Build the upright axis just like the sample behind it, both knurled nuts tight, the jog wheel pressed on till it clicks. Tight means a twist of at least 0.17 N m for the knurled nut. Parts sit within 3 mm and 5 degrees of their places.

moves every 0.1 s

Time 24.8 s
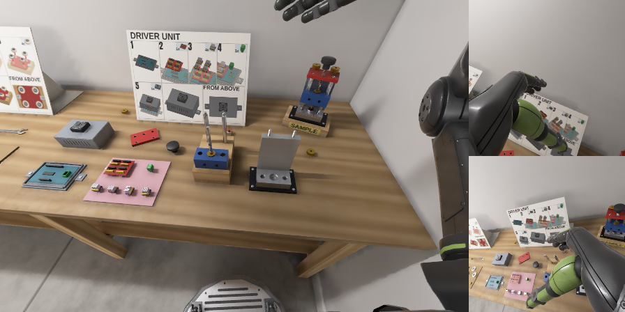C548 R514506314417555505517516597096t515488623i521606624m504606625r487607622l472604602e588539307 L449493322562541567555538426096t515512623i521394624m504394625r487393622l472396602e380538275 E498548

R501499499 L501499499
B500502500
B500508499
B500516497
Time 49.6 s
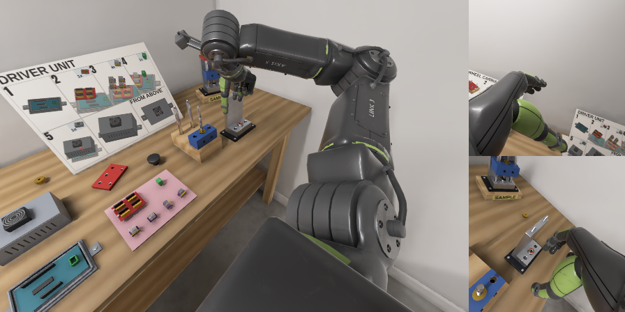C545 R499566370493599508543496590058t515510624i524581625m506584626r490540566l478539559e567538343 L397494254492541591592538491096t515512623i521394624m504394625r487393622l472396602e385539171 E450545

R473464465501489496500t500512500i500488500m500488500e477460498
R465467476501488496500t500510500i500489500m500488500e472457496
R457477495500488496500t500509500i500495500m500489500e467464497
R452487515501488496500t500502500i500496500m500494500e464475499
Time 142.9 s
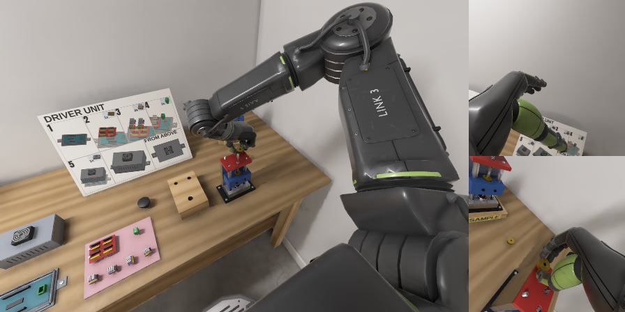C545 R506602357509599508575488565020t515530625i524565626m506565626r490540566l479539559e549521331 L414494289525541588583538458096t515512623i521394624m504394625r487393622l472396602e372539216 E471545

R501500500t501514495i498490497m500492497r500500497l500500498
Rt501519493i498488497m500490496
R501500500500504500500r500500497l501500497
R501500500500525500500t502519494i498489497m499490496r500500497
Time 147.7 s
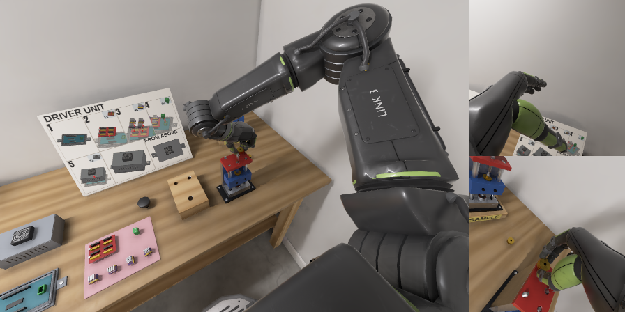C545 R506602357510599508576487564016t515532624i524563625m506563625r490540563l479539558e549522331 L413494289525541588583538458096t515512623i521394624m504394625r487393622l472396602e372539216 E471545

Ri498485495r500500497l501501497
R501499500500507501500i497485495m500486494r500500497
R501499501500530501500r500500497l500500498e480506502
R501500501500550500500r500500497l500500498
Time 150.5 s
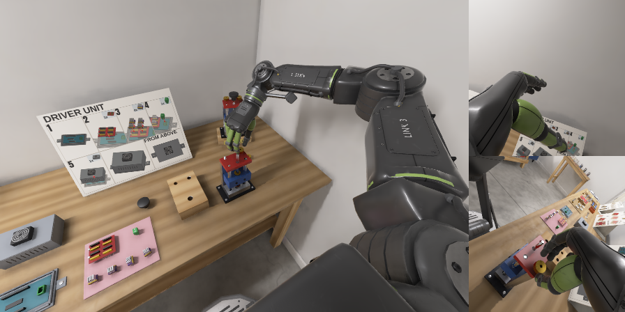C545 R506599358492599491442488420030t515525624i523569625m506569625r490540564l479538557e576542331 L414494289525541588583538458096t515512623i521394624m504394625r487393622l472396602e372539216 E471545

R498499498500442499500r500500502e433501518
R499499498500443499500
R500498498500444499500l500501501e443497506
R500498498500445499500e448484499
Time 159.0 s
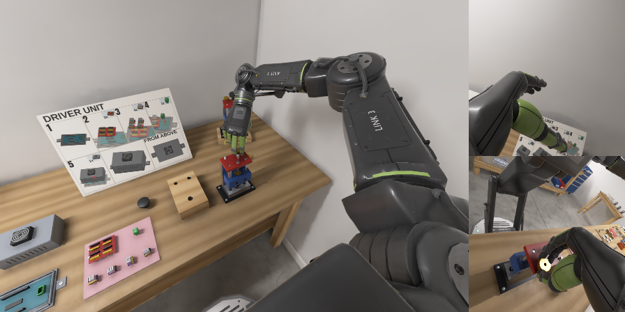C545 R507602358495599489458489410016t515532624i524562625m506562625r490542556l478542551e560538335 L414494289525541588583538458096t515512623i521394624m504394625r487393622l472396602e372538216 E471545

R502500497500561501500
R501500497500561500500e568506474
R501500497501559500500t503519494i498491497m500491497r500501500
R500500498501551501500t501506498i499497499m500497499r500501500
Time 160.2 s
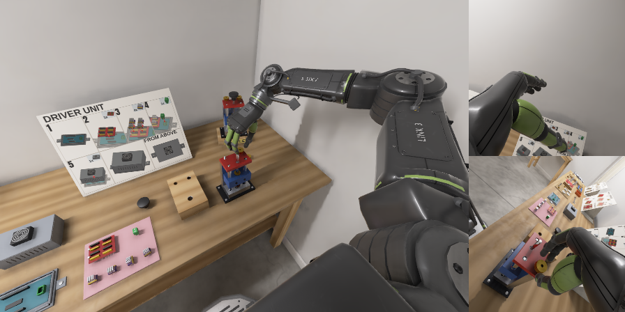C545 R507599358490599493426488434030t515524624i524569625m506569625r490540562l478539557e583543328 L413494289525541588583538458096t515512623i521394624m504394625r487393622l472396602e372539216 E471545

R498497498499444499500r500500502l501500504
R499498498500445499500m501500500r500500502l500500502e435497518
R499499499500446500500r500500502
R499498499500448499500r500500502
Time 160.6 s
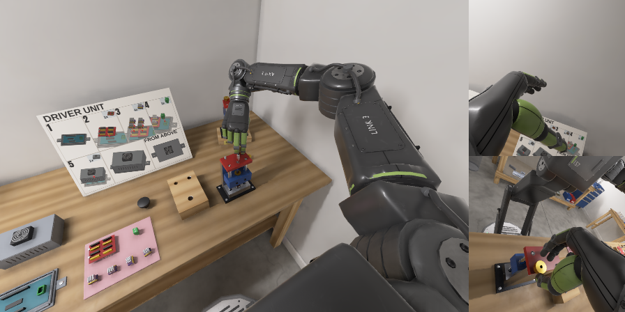C545 R507599358498599488495487401029t515524624i524569625m506568625r490540564l478539559e558543336 L414494289525541588583538458096t515512623i521394624m504394625r487393622l472396602e372538216 E471545

R500499498501449499500r500500502e453490501
R500499498501448499500m500503501e454475495
R500497498501446499500e461471492
R500497498501445499500
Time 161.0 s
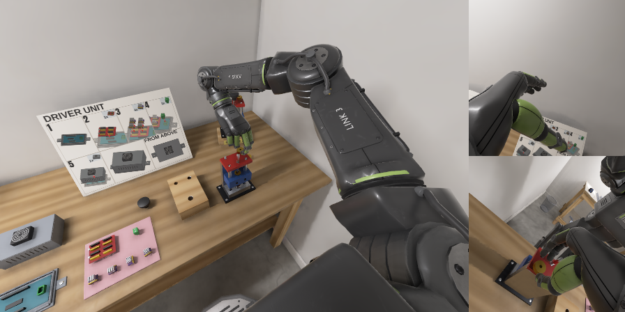C545 R507600357507599490566488426030t515524624i524569625m506569626r490540566l478539559e540536335 L414494289525541588583538458096t515512623i521394624m504394625r487393622l472396602e373538216 E471545

R501498499501444499500
R501501500501445499500e496483494
R501502499501445499500
R502503498501445499500
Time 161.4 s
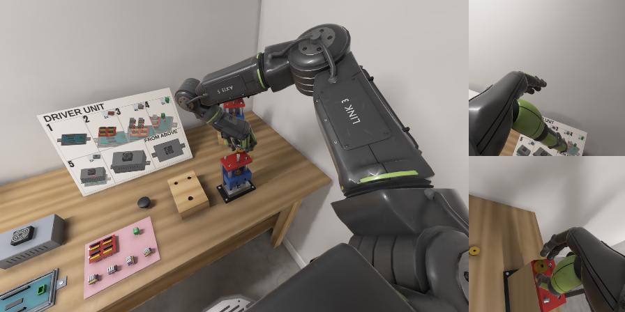C545 R507601358512599500599488499030t515524624i524569625m506569626r490540566l478539559e539528333 L414494289525541588583538458096t515512623i521394624m504394625r487393622l472396602e373538216 E471545

R501503498500448500500t500505501i500495500m500494500
R501504499500460500500t500510501e514489497
R501504499500474500500t500504500i500495500m500494500
R501503499500487500500t500503500i499495500m500495500
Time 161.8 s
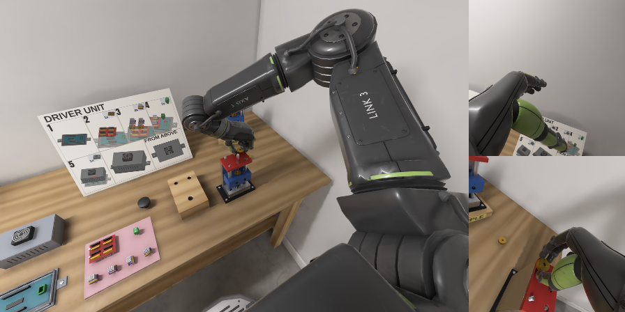C545 R506602358511599506586488549020t515530625i524564626m506564626r490540566l478539559e545523332 L414494289525541588583538458096t515512623i521394624m504394625r487393622l472396602e372539216 E471545

R501502500500496500500t501507498i499498499m500497498
R501501500t501518495i498493498m500492496r500500498l501500498
Rt502528490i498488496m499487494r500500497
R502501500500505500500t503530488i498486495m499485494l501500497
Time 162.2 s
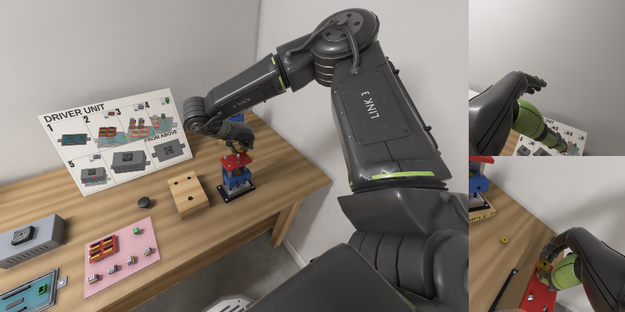C545 R506603358510599506586488550016t515532624i524563625m506563625r490540564l479539558e546523332 L413494289525541588583538458096t515512623i521394624m504394625r487393622l472396602e372539216 E471545

R502501501500525500500i498486495m499485493r500500497
R502501501500546500500i498486495r500500497l500500498
R502501501500556500500l500500498
R503501500500559500500r500500497l500501498e483520505
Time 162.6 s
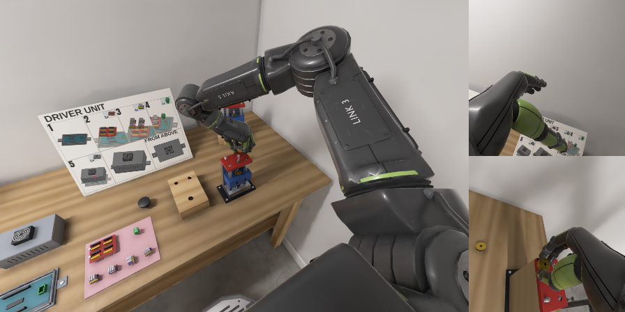C545 R507603358512599499599488489016t514532624i524563625m506563625r490540561l479540555e540529334 L413494289525541588583538458096t515512623i521394624m504394625r487393622l472396602e373539216 E471545

R503500500500560500500
R503500499500559500500m500486494r500501497l500501498
R503500499500558500500
R504500499500559500500
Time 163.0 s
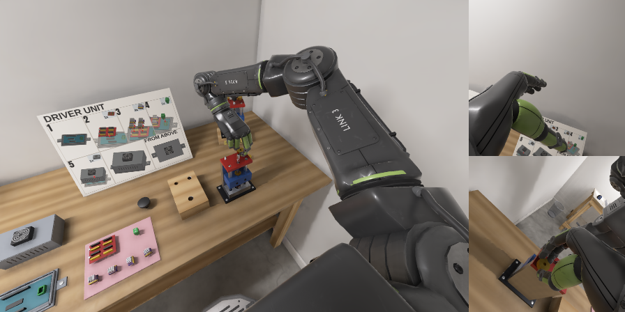C545 R507603358507599491557488418016t515532624i524563625m506563625r490541558l478541553e539536335 L414494289525541588583538458096t515512623i521394624m504394625r487393622l472396602e373539216 E471545

R504500498500560501500r500501498l500501498e528510505
R503500498499559501500e538504501
R503500497499558501500e549505499
R503500497499559500500r499502499
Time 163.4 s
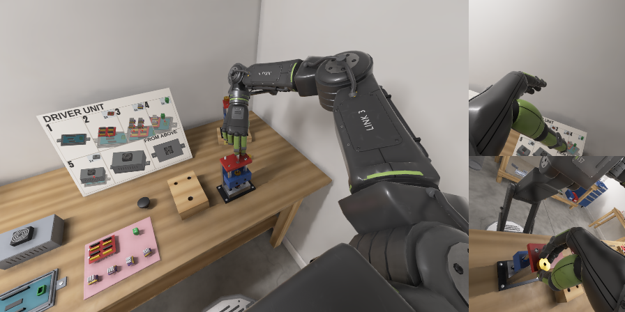C545 R507602358497599490476489404016t514532624i524562625m506563625r490542556l478542551e555538335 L414494289525541588583538458096t515512623i521394624m504394625r487393622l472396602e372538215 E471545

R502500497499560500500e567509488
R502500497499559501500
R502501497499559501500
R501501497499558501500e558506471
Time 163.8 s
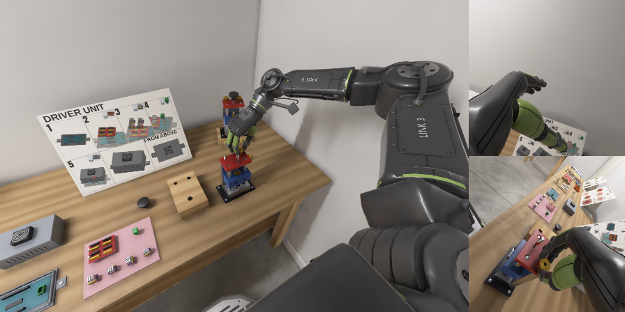C545 R507602358490599495412489455016t512532624i524562625m506563625r490543556l478542551e582539328 L414494289525541588583538458096t515512623i521394624m504394625r487393622l472396602e372539216 E471545

R500500497500551501500t506528489i497488496
R500500498500544501500
R500501499499538501500
R500500500499525501500
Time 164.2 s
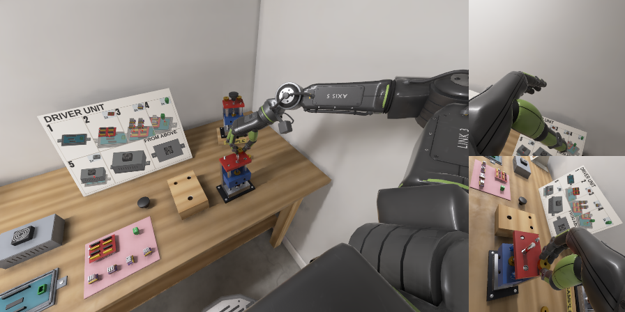C545 R507603358489599502401488512010t510536623i523561624m506561625r489543555l478542551e597540318 L413494289525541588583538458096t515512623i521394624m504394625r487393622l472396602e372539216 E471545

Rt507524490i498489496
Rm499488495
Rt507522492i499489497m499490496
Rt506515495i499491498m500495498r500500501
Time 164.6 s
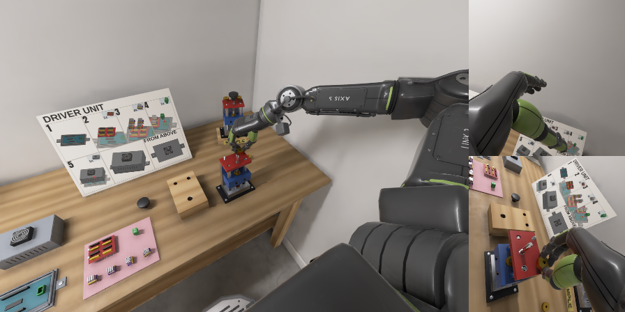C545 R507603358489599503402488516005t510539622i525562625m505556623r489543555l478542551e598539317 L413494289525541588583538458096t515512623i521394624m504394625r487393622l472396602e372539216 E471545

R498498496t503503499i499496499m501501500r500499502l500499501
Rt501494501i499501499m501505501l500499502
Rt501491501i499504499m501509501
R499498496499498501500t503488501i499508500m500511501r500499504l501499504
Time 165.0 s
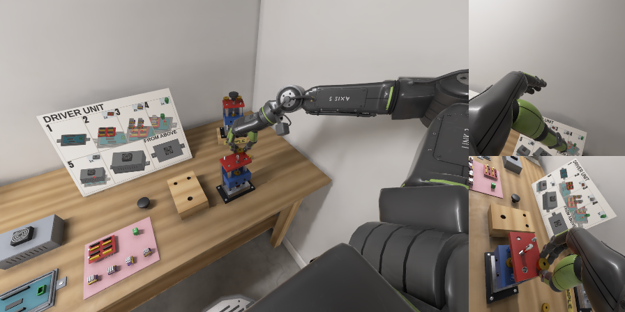C545 R506602358488599503402488516017t511532623i524565625m506563624r489542558l478541553e598539317 L414494289525541588583538458096t515512623i521394624m504394625r487393622l472396602e372539216 E471545

R500498498499485500500t504490501i500506500m500509501r500498505l501499504e495512507
R500498500499470499500t503495501i500502500m500504501r500498506l501499504e486518515
R499497500499461500500r500500502
R499494500499452501500r500500502l500500502
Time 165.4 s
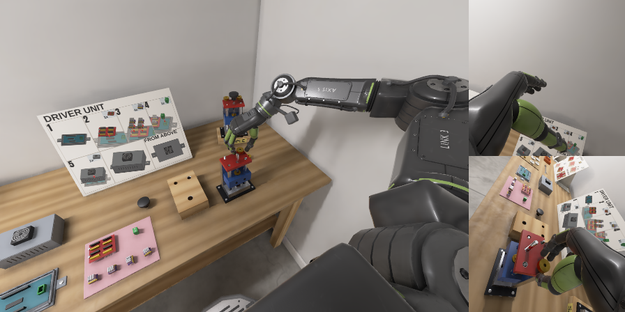C545 R507601358489599496405489471029t514525624i524569625m506569625r490541563l479540557e593544322 L413494289525541588583538458096t515512623i521394624m504394625r487393622l472396602e372539216 E471545

R499492500500446501500t501500500r500500502l500500502
R499493500500444500500
R499495499500444500500r500500502
R498497499500443500500e434499519
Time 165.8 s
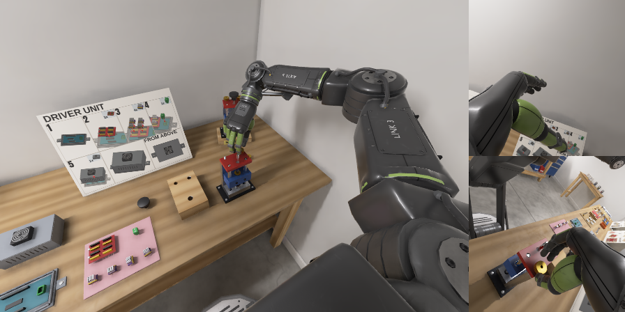C545 R507599358493599489457487411029t515525624i524569625m506569625r490540566l478539559e571545333 L414494289525541588583538458096t515512623i521394624m504394625r487393622l472396602e372538216 E471545

R499499499500444499500
R500499499501448498500
R500499499501452498500e452488501
R501500498501451498500m501504501e455474495
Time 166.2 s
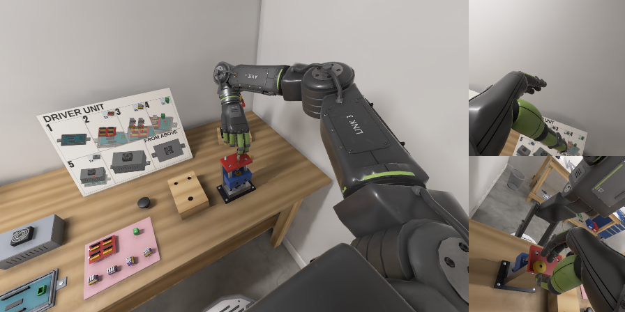C545 R506600357503599487530487406028t515525624i524569625m506567625r490540566l478540559e549543337 L414494289525541588583538458096t515512623i521394624m504394625r487393622l472396602e373538215 E471545

R501500498502447499500m501505501e461472493
R501501499501445499500m500501500
R501503500501444499500e485483494
R501504500501443499500
